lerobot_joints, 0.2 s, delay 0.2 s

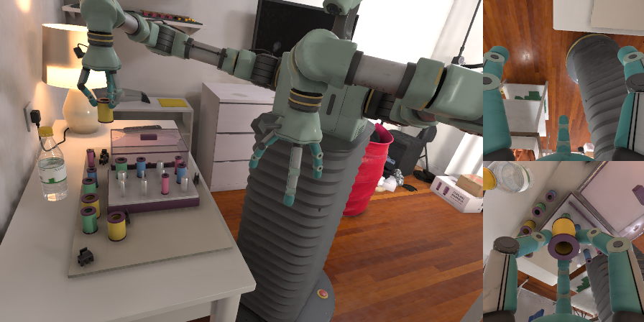R joints 104 63 -87 83 -136 134 -7, 491 -466 284, 1 0 -100, -93 38 -1, 35, tips 0 -25 146, 22 14 146, -22 13 146. L joints 106 28 -90 108 -112 113 -47, 443 93 268, 0 0 -100, 0 -100 0, 142, tips 0 82 147, 71 -41 147, -71 -41 147. Torso joints 330. Base. Camera 950 280 553, -77 -46 -45, -56 81 14
{"right_j1.pos": 104.5, "right_j2.pos": 63.4, "right_j3.pos": -87.2, "right_j4.pos": 83.3, "right_j5.pos": -135.6, "right_j6.pos": 134.3, "right_j7.pos": -7.1, "right_grip.pos": 25, "right_thumb_x.pos": 0.0, "right_thumb_y.pos": -25.1, "right_thumb_z.pos": 146.4, "right_index_x.pos": 22.2, "right_index_y.pos": 13.7, "right_index_z.pos": 146.1, "right_middle_x.pos": -21.7, "right_middle_y.pos": 12.7, "right_middle_z.pos": 146.2, "left_j1.pos": 105.9, "left_j2.pos": 28.2, "left_j3.pos": -90.1, "left_j4.pos": 108.4, "left_j5.pos": -111.7, "left_j6.pos": 113.2, "left_j7.pos": -46.6, "left_grip.pos": 100, "left_thumb_x.pos": 0.0, "left_thumb_y.pos": 82.0, "left_thumb_z.pos": 146.6, "left_index_x.pos": 71.1, "left_index_y.pos": -41.0, "left_index_z.pos": 146.5, "left_middle_x.pos": -71.1, "left_middle_y.pos": -41.0, "left_middle_z.pos": 146.5, "t1.pos": 330.1, "forward.pos": 0.0, "left.pos": 0.0, "turn_left.pos": 0.0}

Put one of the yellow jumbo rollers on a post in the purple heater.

{"right_j1.pos": 112.1, "right_j2.pos": 66.2, "right_j3.pos": -84.8, "right_j4.pos": 104.8, "right_j5.pos": -132.9, "right_j6.pos": 146.0, "right_j7.pos": 1.9, "right_grip.pos": 14, "right_thumb_x.pos": 0.0, "right_thumb_y.pos": -11.0, "right_thumb_z.pos": 140.5, "right_index_x.pos": 5.1, "right_index_y.pos": 3.4, "right_index_z.pos": 137.6, "right_middle_x.pos": -4.4, "right_middle_y.pos": 2.0, "right_middle_z.pos": 137.7, "left_j1.pos": 105.9, "left_j2.pos": 28.2, "left_j3.pos": -90.2, "left_j4.pos": 108.3, "left_j5.pos": -111.7, "left_j6.pos": 113.1, "left_j7.pos": -46.7, "left_grip.pos": 100, "left_thumb_x.pos": 0.0, "left_thumb_y.pos": 82.0, "left_thumb_z.pos": 146.6, "left_index_x.pos": 71.1, "left_index_y.pos": -41.0, "left_index_z.pos": 146.5, "left_middle_x.pos": -71.1, "left_middle_y.pos": -41.0, "left_middle_z.pos": 146.5, "t1.pos": 330.1, "forward.pos": 0.0, "left.pos": 0.0, "turn_left.pos": 0.0}
